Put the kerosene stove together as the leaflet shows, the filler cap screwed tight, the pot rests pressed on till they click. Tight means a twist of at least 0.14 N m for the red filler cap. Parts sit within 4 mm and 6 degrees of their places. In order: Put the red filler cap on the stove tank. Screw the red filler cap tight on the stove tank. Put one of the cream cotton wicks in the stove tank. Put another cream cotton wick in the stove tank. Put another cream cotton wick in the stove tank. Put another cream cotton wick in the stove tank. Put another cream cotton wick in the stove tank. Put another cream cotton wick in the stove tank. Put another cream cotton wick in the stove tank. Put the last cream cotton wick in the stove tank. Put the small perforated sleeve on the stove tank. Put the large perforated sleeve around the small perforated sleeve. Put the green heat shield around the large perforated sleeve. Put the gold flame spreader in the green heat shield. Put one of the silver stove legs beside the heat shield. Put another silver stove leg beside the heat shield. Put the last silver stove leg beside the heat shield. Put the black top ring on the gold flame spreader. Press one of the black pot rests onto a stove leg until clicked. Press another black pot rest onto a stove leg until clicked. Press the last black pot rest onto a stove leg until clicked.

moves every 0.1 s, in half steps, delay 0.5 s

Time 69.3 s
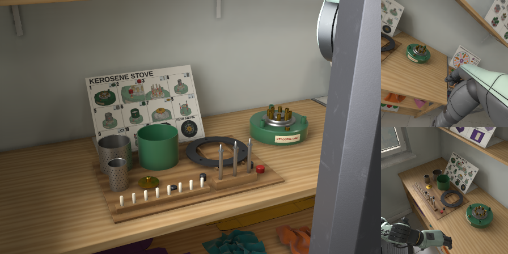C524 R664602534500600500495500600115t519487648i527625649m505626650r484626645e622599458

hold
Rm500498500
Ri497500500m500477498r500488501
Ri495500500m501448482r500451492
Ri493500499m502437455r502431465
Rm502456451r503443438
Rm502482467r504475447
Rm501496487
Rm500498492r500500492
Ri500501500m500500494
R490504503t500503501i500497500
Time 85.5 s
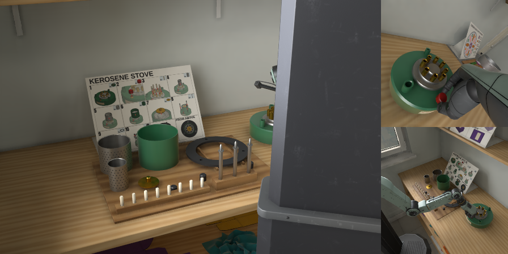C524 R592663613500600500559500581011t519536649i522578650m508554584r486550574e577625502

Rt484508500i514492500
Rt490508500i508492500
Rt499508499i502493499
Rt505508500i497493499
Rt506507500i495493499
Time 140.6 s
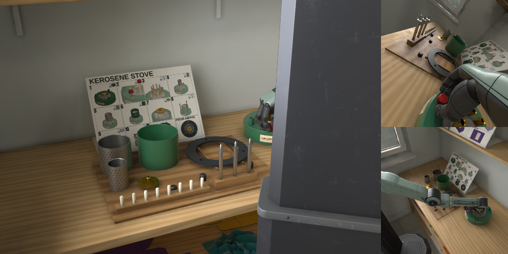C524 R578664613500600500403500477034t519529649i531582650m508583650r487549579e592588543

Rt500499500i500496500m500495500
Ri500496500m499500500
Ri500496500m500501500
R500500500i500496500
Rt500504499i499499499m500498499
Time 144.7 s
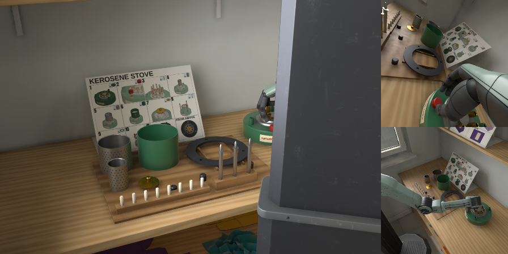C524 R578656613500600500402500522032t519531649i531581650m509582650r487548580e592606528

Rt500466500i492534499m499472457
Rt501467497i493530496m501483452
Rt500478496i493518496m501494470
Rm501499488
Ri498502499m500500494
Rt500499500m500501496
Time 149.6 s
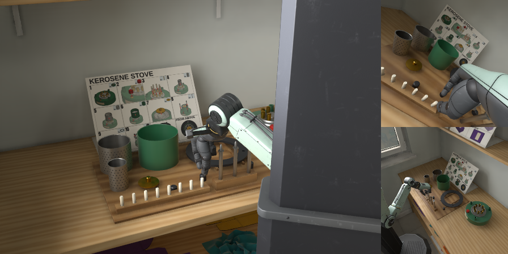C524 R509661529500600501467499594007t519537648i521575650m508553590r486548580e585634451

R500516500
R499534497
R501536498
R501526498
R501514498
R500504500
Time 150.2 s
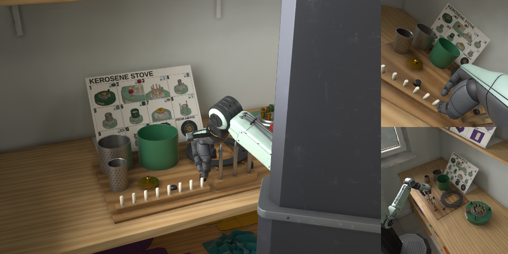C524 R509663529500600500466500594007t519537648i521575650m508553590r486548580e586634451

hold
Rt500501500i500499500
R500500500t500504500i500496500
hold
Rt500504500i500496500
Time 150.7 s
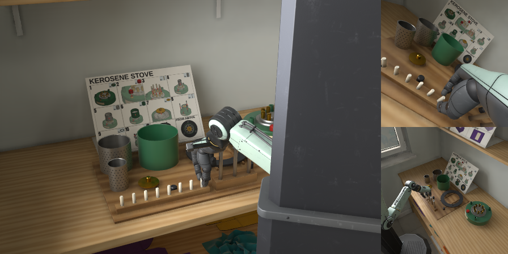C524 R509670529500600500466500594007t519537648i521575650m508553590r486548580e588634449

Rt500503500i501496500
Rt500503500i501496500
Rt500503500i501495500
Rt500502499i500498499m500500499r500500499
Rt500505498i500495498m500500497r500500497
Rt501509497i501491497m500499496r500500496
R500496500m500500496r500500496
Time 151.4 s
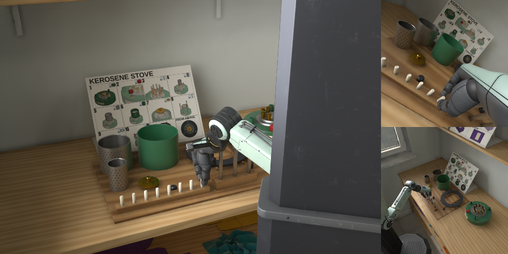C524 R509670529500600500466500594000t520542648i522570650m508553590r486548580e588634449

R500480500t501509498m500500496r500500497
R498458504m500500496r500500497
R495440522500502500500m500500496r500500497
R489430543500504500500t501509497m500500496r500501497
R483426562500506500500m500500496r500501497
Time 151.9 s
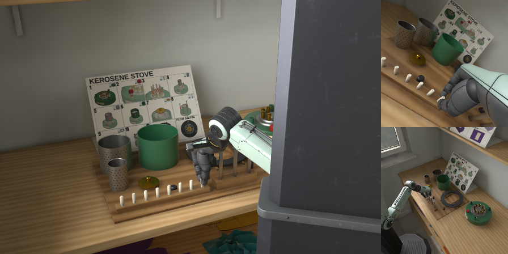C524 R509670529500600500466500594000t519543648i522568650m508552587r486549577e588634449

R483428577498506499500
R491434585499508497500i501491497m500500497r500501497
R502442590501510498500
R523456592500512500500m500501498r500501498
R542470593500514500500
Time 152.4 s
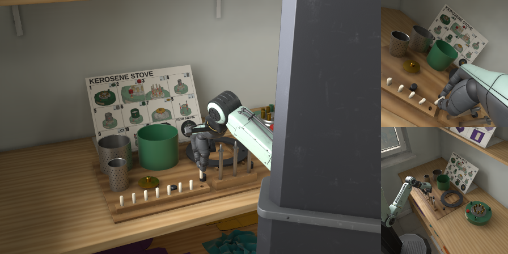C524 R508658534499600500468499595000t519544648i522568650m508553581r486549572e581635454

R556484590502514501500
R564494587503514499500
R568500586503516499500
R568502586503516499500
R569502585503514499500
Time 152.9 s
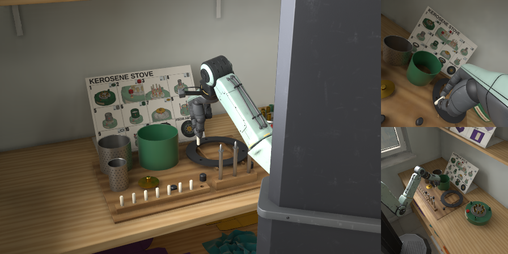C524 R508641557500600499476501597000t519544648i522568650m508553577r486551568e564633474

R567500584503514499500
R571500581502516501500
R575500581502516501500
R580500574503516499500
R582500568503514499500
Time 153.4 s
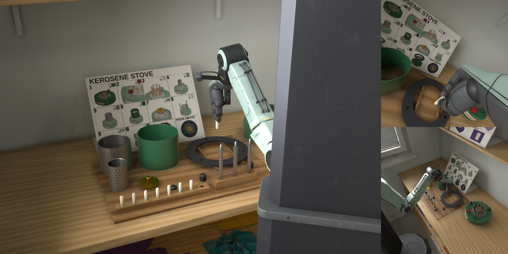C524 R525639581500600499490501599000t519544648i522568650m508554576r486551568e563630488

R587502562503514499500
R593502558503514499500
R594500556501514498500
R592500555501514498500
R592502555503514499500
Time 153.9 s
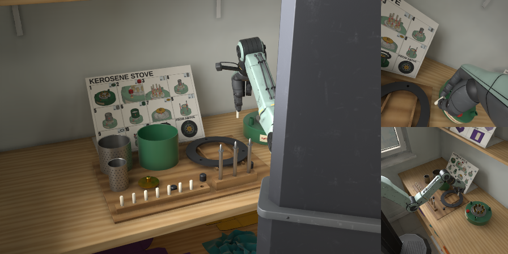C524 R545639604499600499504501600000t519544648i522568650m508554576r486551568e567625502

R591502552503514499500
R582504549503512499500
R566510540503510499500
R538520522
R512526507
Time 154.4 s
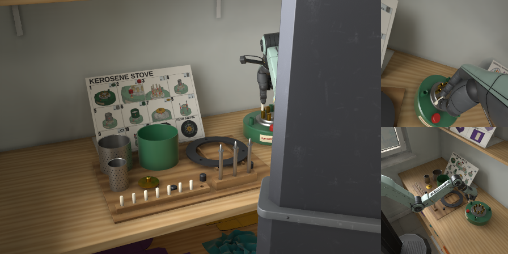C524 R571639620500600499517501599000t519544648i522568650m508554576r486551568e574619513

R500520500501502498500
hold
hold
R499506502504500500500
R500512506
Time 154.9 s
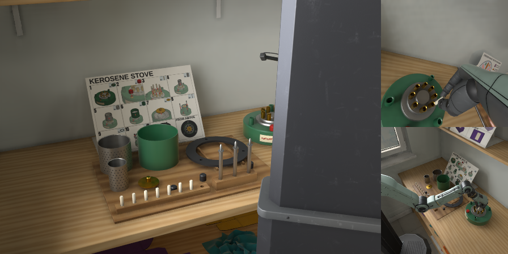C524 R590641632499600499526501597000t519544648i522568650m508554576r486551568e582613521

R498518504
R499520502t502508498r500501500
R501526498
R501526498
R499526497
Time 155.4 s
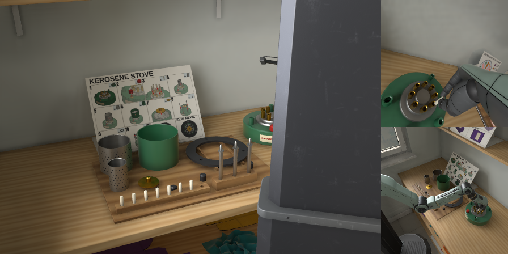C524 R591644632500600501527499596000t519544648i522568650m508554576r486551568e581614520

R499524497
hold
R500504500
hold
hold
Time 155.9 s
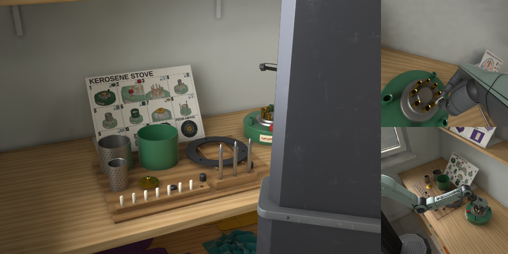C524 R591650633500600501527499596000t520544648i522568650m508554576r486552568e581615518

Rt501506498i501493497
Rt500502499i500498499
Rt500499500i500501500
hold
Rt500499500i500501500
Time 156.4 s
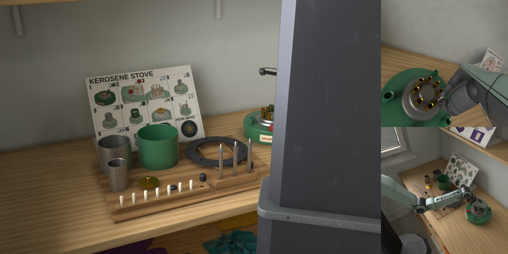C524 R590653632500600501527499596000t520544648i522567650m508554576r486552568e581616518

Ri500501500
Rt500497500i499503500
Rt500496500i499504500
Rt500497500i499504500m500500502r500499502
Rr500498506
R500496500m500499508r500499506
R500480500m500499505r500499507
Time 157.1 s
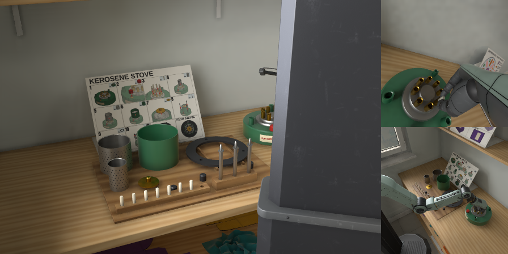C524 R590653632500600501527499596001t519542648i522569650m508554576r486552568e581616517

R495464496i500501500m500497506r500499506
R472462478500494500500m500498505
R445470460500488500500m500499504r500499502
R427480446500486500500r500499501
R418486441498486499500m500501502
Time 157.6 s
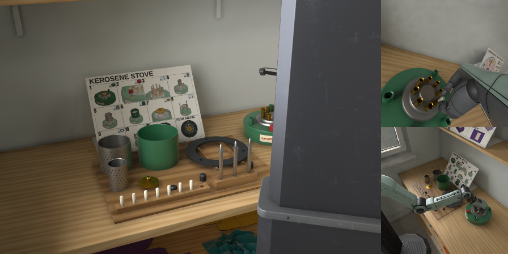C524 R590653632500600501527499596006t519538648i521574650m508553580r486550573e581616518

R416488437498484499500
R416490437497482501500m500501501
R418492436497482501500m500501501
R420492432497482501500
R422494427497484501500t500499500
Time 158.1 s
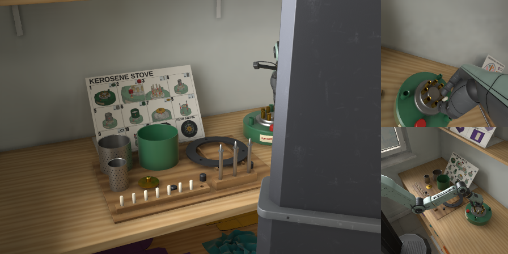C524 R580645625500600502520498598005t519538648i521575650m508551587r486548579e578619513

R425496424497484501500
R429500421497482501500
R431502420497482501500
R431502420497482501500
R431500420497482501500
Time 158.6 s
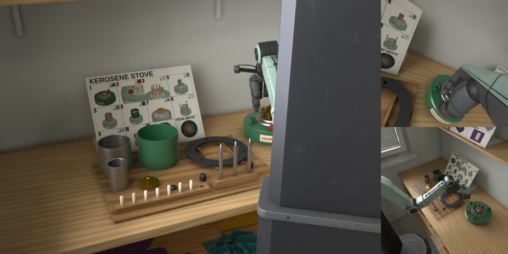C524 R558642607500600502504498600006t519538648i521575650m508552589r486548579e571626500

R431502420497482501500
R432504418497484501500
R435510415497484501500
R440516415497482501500
R444524414497482501500
